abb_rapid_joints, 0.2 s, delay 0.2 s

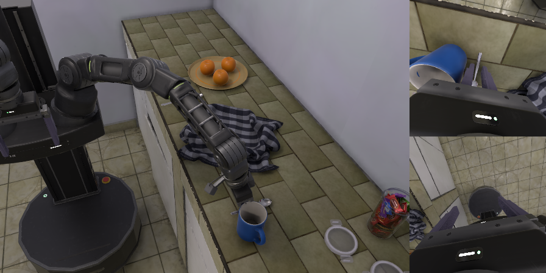R joints -40 21 6 94 -16 81 51, 388 51 268, 0 0 -100, 0 -100 0, 110. L joints 37 55 21 45 -51 70 -107, 599 580 29, 1 24 -97, -100 5 0, 21. Torso joints 569. Camera 1091 252 879, -67 26 -70, 35 94 2
T_ROB_R: MoveAbsJ [-40.4,20.5,5.7,94.2,-16.0,80.6,50.7], vmax, fine, tool0;
T_ROB_R: g_MoveTo 110.0;
T_ROB_L: MoveAbsJ [37.1,55.3,21.3,45.4,-50.7,70.0,-106.7], vmax, fine, tool0;
T_ROB_L: g_MoveTo 21.3;
Set_torso [569.0];

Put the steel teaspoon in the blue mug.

T_ROB_L: MoveAbsJ [37.1,56.2,21.1,45.0,-50.7,69.5,-106.6], vmax, fine, tool0;
